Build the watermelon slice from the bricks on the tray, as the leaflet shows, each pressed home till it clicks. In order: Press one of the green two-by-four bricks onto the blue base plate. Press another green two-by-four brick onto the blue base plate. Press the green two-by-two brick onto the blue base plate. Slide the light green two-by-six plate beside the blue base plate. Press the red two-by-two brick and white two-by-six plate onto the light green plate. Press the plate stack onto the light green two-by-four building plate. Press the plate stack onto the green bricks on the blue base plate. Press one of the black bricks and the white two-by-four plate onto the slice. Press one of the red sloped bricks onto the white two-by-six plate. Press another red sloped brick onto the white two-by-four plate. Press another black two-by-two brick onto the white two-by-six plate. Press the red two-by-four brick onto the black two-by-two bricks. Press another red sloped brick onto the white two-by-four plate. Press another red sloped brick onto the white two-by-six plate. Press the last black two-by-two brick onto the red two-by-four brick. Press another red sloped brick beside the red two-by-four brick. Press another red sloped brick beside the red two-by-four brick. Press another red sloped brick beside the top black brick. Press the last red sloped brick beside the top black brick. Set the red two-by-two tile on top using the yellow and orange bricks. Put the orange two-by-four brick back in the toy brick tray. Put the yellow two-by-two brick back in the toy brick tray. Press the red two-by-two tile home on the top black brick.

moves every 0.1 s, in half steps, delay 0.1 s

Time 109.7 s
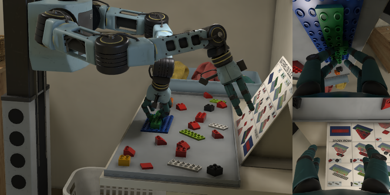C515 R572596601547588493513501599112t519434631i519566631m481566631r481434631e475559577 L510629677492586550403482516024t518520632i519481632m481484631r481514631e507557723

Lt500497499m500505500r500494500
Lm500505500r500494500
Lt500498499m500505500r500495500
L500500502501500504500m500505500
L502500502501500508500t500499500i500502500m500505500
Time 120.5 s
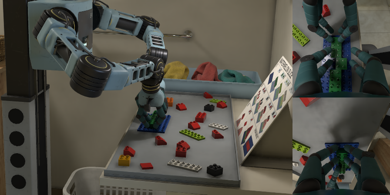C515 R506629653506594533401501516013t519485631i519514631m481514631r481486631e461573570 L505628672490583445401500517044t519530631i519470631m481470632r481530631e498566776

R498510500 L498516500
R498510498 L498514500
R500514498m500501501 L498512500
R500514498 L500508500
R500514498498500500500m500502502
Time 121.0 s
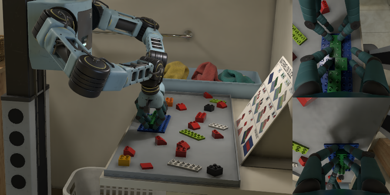C515 R506630653506594534401501516013t519485631i519514631m481513630r481485631e461573570 L505631672491583444401500517044t519530631i519470631m481470632r481530631e498567775

hold
Rm500503502
Rm500500501 L500500500
Rm500499500
R498506498
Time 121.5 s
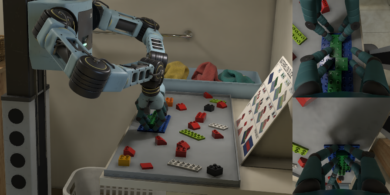C515 R506631653506594534401501516013t519485631i519514631m481516631r481485631e461574570 L505631672491583445401500517044t519530631i519470631m481470632r481530631e498567775

hold
hold
Rm500499500
hold
L500500498
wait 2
Rt500501500m500498500 L498500498m500500499
Rt500506498i500491497m500491497r500508497
Rt500513494i500480491m500480491r500519491
Rt500519490i500471483m500470483r500530483
Rt500515492i500477486m500470484r500528484
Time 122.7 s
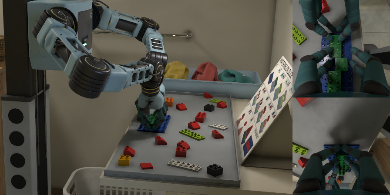C515 R506631653506594534401501516000t519493628i519505627m481514630r481488630e461574570 L505631672491583445401500517044t519530631i519470631m481470631r481530631e498567775

Rt500511495i500485491m500475487r500523488
Rt500511496i500489495m500482491r500510496
Rt500498501i500508506m500500501r500490508
R496508501t500505498i500502503m500491497r500497504
R498510500t500498501i500513507m500503502r500487508
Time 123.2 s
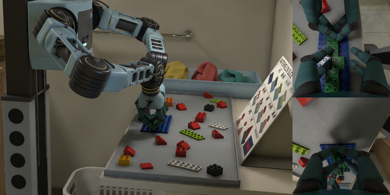C515 R506631653506594534401501516000t519489630i519500625m481509630r481499625e461574570 L505631672491583445401500517044t519530631i519470631m481469631r481530631e498567775

R500512500
R500514500r500490505 L500502498
R498514500
Rt500499500r500495503
hold
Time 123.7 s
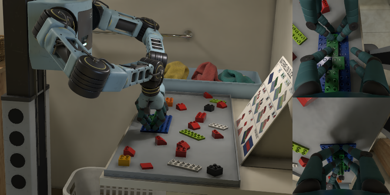C515 R506631653507594534401502516006t519488631i519511631m481512631r481492628e461574570 L505631672491583445401500516044t519530631i519470631m481469630r481530631e498567775

Lm500501501
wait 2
Lt500495500i500505500m500505500r500495500
hold
Lt500495500i500505500r500495500
Lt500495500i500505500m500505500r500494500
Lt500495500i500506500r500494500
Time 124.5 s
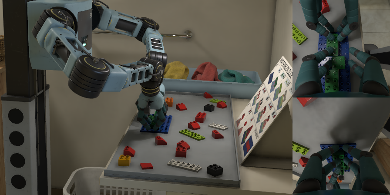C515 R506631653507594534401502516007t519488631i519511631m481513631r481492628e461574570 L505631672491583445401500516035t519525631i519474631m481473631r481525631e498567775

Lt500495500m500504501r500494500
Lt500495500i500505500m500499501r500494500
Lt500495500i500506500r500494500
Lt500495500m500498500r500494500
Lt500495500i500505500m500499500r500494500
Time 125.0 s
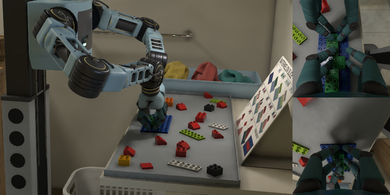C515 R506631653507594534401502516007t519488631i519511631m481513631r481492628e461574570 L505631672491583445401500516019t519517631i519482631m481473631r481518631e498567775

Lt500495500i500506500r500494500
Lt500495500r500494500
Lt500495500i500506500r500494500
Lt500495500i500506500r500499500
Lt500495500i500506500m500501500r500499499
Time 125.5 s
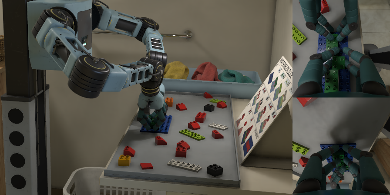C515 R506631653507594534401502516007t519488631i519511631m481513631r481492628e461574570 L505631672491583445401500517005t519510631i519489631m481472631r481512632e498567775

Lt500495500i500506500m500501500
Lt500497498i500506497m500507499r500491497
Lt500488494i500519490m500521494r500477490
Lt500479487i500531478m500536486r500464479
Lt500474483i500536470m500543477r500458469
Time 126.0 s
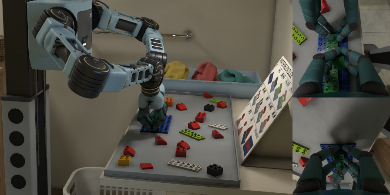C515 R506631653507594534401502516007t519488631i519511631m481513631r481492629e461574570 L505631672491583445401500517000t519505630i519496630m481474631r481510631e498567775

Lt500475483
Li500533472m500542477
Lt500473481i500529476
Li500526479
Li500526480
hold
hold
Li500527479
hold
Li500527478
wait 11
Lt498472482
hold
hold
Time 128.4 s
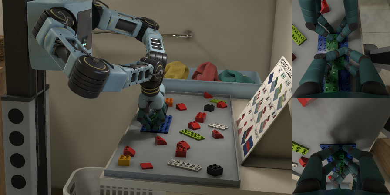C515 R506631653507594534401502516007t519488631i519511631m481513631r481492629e461574570 L505631672491583445401500517000t518508631i519503625m481475630r481509631e498567775

Li500527479
Lt501471482
hold
hold
Lt501472481i500527478
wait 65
L502500500501498506500
L504498499502498512500
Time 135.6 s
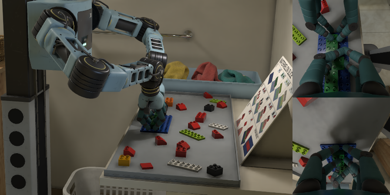C515 R506631653507594534401502516007t519488631i519511631m481513631r481492629e461574570 L505631672491583445401500517000t520508631i519502625m481475630r481509631e498567775

L506496499502500516500
L506494499502500518500
L506494499502500518500
Ri500501500 L506494499502500518500
L506494499502500518500
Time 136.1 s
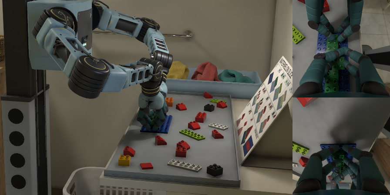C515 R506631653507594534401502516007t519488631i519511631m481513631r481492629e461574570 L506631672482582446402489516000t520508631i519502625m481475630r481509631e498568774

L506494499502500516500
L504496499502500512500
hold
hold
hold
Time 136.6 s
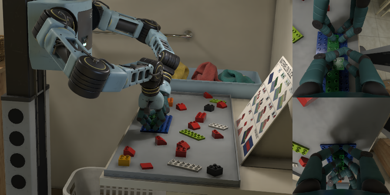C515 R506631653507594534401502516007t519488631i519511631m481513631r481492629e461574570 L506630671474581447403479516000t520508631i519502625m481475630r481509631e499568772

hold
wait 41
L502498502501500506500
L504498501502500514500
L508498501503500520500
L508496499503500524500
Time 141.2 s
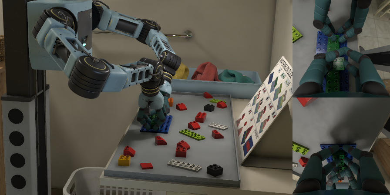C515 R506631653507594534401502516007t519488631i519511631m481513631r481492629e461574570 L507630671471580447404476516000t520508631i519502625m481475630r481509631e499569771

L508496499503500522500
L506496499503500520500
L504496499
L500496500
L498494500500500500500
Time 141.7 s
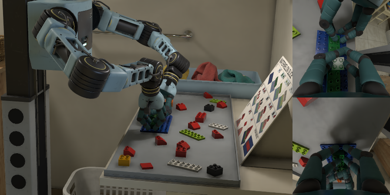C515 R506631653507594534401502516007t519488631i519511631m481513631r481492628e461574570 L508629671460576449409462515000t520508631i519502625m481475630r481508631e500570768

L498494500500500498500
hold
L498498500500500498500
hold
hold
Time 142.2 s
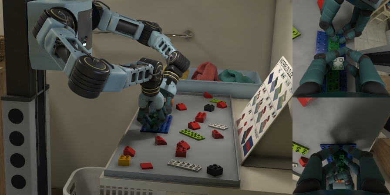C515 R506631653507594534401502516007t519488631i519511631m481513631r481492629e461574570 L508628671460576449409462515000t520508631i519502625m481475630r481508631e500570768

hold
hold
L500500500
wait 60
L498498500499498494500
L496498501498498486500
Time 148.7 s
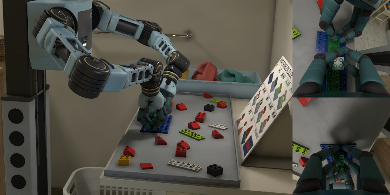C515 R506631653507594534401502516007t519488631i519511631m481513631r481492628e461574570 L508628671460576449409463515000t520508631i519502625m481475630r481508631e500570768

L494496501497498480500e498482518
L494496501497498474500
L494498501496498472500
L496498501494500471500
L498502500496500472500
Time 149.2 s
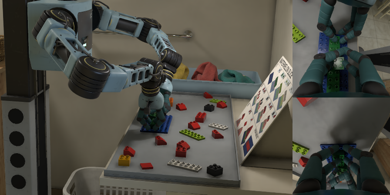C515 R506631653507594534401502516007t519488631i519511631m481513631r481492628e461574570 L507628671474580446403478514000t520508631i519502625m481475630r481508631e500567772

L502502500497500474500
L504504499497500478500t499472482i500527479
L504504499498500482500
L506502499498500488500
L506502499
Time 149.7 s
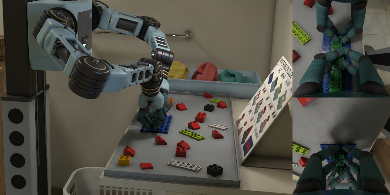C515 R506631653507594534401502516007t519488631i519511631m481513631r481492628e461574570 L508628671487582444401495515000t519508631i519502625m481475630r481508631e499566774

L506502499
hold
hold
Lt500496500i500494506m500499501r500499500
Lt500490495i500503499m500515496r500485492
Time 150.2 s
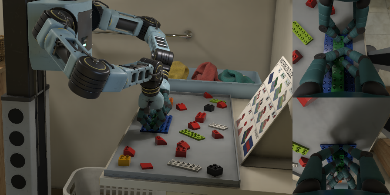C515 R506631653507594534401502516007t519488631i519511631m481513631r481492628e461574570 L509629671489582444401496515000t519508631i519502625m481475630r481508631e499566774

Lt500479488i500518489m500532487r500470481
Lt499470480i500531474m500546475r500458468
Lt499472481
Li500529476
Li500528477r500461469
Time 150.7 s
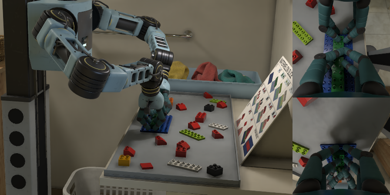C515 R506631653507594534401502516007t519488631i519511631m481513631r481492628e461574570 L509629671489582444401496515000t518508631i519503626m481474631r481507631e499566774

Li500527478
Lt501471481
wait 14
Lt498472482
Li500526479
Lt498474483i500525482
Lt499474483
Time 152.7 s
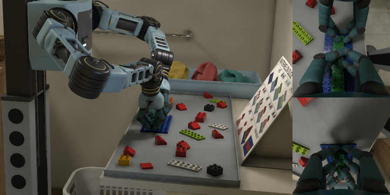C515 R506631653507594534401502516007t519488631i519511631m481513631r481492628e461574570 L509629671489582444401496515000t519506629i519503623m481474631r481507631e499566774

hold
hold
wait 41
L498500500
hold
L498502500
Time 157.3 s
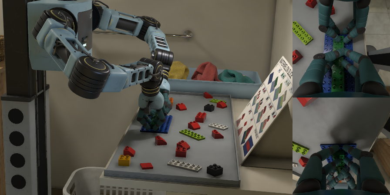C515 R506631653507594534401502516007t519488631i519511631m481513631r481492628e461574570 L509629671489582444401496515000t517506629i519504623m481474631r481507631e499566774

L498504500
L498506500
L498508500
L498508500
L498508500
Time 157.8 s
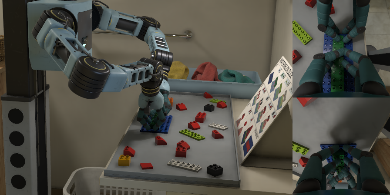C515 R506631653507594534401502516007t519488631i519511631m481513631r481492628e461574570 L509629671489582444401496515000t517506629i519504623m481474631r481507631e499566774

hold
hold
hold
hold
L500500500
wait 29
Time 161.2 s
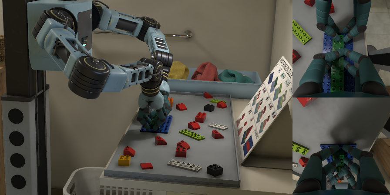C515 R506631653507594534401502516007t519488631i519511631m481513631r481492628e461574570 L509630671489582444401496515000t517506629i519504623m481474631r481507631e499566774

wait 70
L500500502490500501500t501475484i500525483m500544476r500461470
L501500504482500502500t501486492i500512493m500534485r500474482
L501500504478500503500t501510500i500484506m500511497r500503497
L501500504482500502500t501526502i500463508m500493500r500526500
Lt501526501i500463507m500490500r500528500
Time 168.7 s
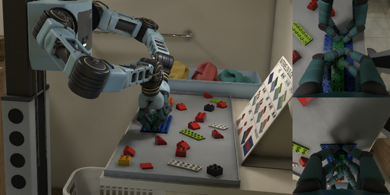C515 R506631653507594534401502516007t519488631i519512631m481513631r481492628e461574570 L509630672488577437401497515000t518511630i519499625m481474631r481511631e497568777

Lt500521501m500490500
L498496500r500512500
L500490498i500494500
L500484498508500499500m500499500
L501482494518500496500
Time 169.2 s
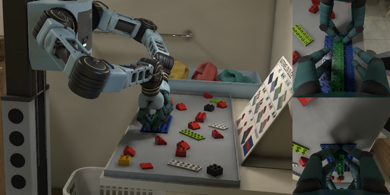C515 R506631653507594534401502516007t519488631i519512631m481513631r481492628e461574570 L509629672488575435401497515055t518536631i519465631m481464631r481536631e495569778

L503484492527500494500
L502486488535500491500
L504488487539500491500
L504488487539500491500
L505488489539500491500e535460431
